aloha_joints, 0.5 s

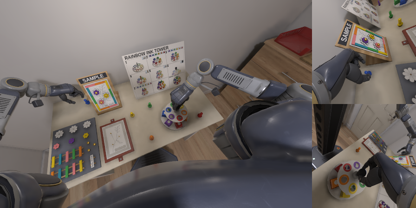R joints 74 78 -99 107 114 -76 -80, 330 -205 150, 0 2 -100, -32 95 2, 13, tips 15 27 124, 15 65 125, 7 45 63, -10 43 56, -22 42 51. L joints 60 73 -85 57 111 -70 -73, 551 351 122, 2 -5 -100, -48 87 -6, 25, tips 16 -19 125, 15 -74 125, 6 -43 74, -10 -40 66, -22 -39 60. Torso joints 612. Base. Head -15 60. Camera 98 -17 656, 48 -13 -87, -26 -96 0
[1.056, 1.275, -1.478, 0.996, 1.944, -1.230, -1.273, 0.26, 0.016, -0.019, 0.125, 0.015, -0.074, 0.125, 0.006, -0.043, 0.074, -0.010, -0.040, 0.066, -0.022, -0.039, 0.060, 1.291, 1.364, -1.720, 1.868, 1.986, -1.333, -1.404, 0.13, 0.015, 0.027, 0.124, 0.015, 0.065, 0.125, 0.007, 0.045, 0.063, -0.010, 0.043, 0.056, -0.022, 0.042, 0.051, 0.612, 0.000, 0.000, 0.000, -0.268, 1.047]

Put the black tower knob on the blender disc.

[0.842, 1.222, -1.427, 0.639, 1.961, -1.223, -1.465, 0.26, 0.015, -0.018, 0.125, 0.015, -0.075, 0.125, 0.006, -0.043, 0.074, -0.010, -0.040, 0.066, -0.021, -0.039, 0.059, 1.293, 1.364, -1.721, 1.870, 1.985, -1.332, -1.405, 0.00, 0.016, 0.046, 0.118, 0.018, 0.045, 0.119, 0.007, 0.045, 0.063, -0.010, 0.043, 0.056, -0.021, 0.041, 0.051, 0.613, 0.000, 0.000, 0.000, -0.267, 1.046]
